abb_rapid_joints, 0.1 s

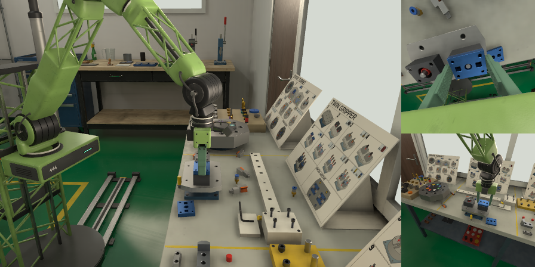R joints 7 35 101 0 44 -27, 844 -90 107, 0 0 -100, 35 -94 0, 65. Torso joints 580. Camera 1154 -875 535, -35 87 -35, 93 37 0
MoveAbsJ [6.5,35.3,100.7,0.1,44.1,-27.2], vmax, fine, tool0;
g_MoveTo 65.4;
Set_torso [580.0];

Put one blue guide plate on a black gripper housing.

MoveAbsJ [6.5,35.3,100.7,0.1,44.0,-27.2], vmax, fine, tool0;
g_MoveTo 79.5;
